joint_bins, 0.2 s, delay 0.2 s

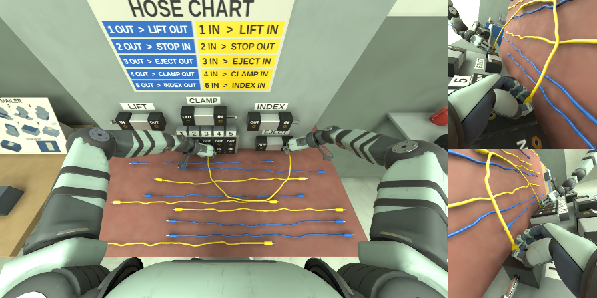R joints 96 42 29 61 -10 -46 -131, 580 -317 903, 35 3 -93, -8 100 0, 6, tips 14 31 103, 22 50 105, 6 49 105, -9 36 47. L joints 92 23 42 77 1 -13 -120, 571 79 866, 35 0 -94, 0 100 0, 10, tips 13 -27 105, 20 -50 106, 5 -51 106, -8 -34 56. Torso joints 824. Base. Head 0 54. Camera 130 -2 1547, 58 0 -81, 0 -100 0

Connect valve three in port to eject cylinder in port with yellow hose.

128 128 128 128 128 128 128 0 128 128 128 128 128 128 128 128 128 128 128 128 128 128 128 128 128 128 128 0 130 118 121 127 133 126 128 133 125 128 128 127 128 128 128 128 128 128
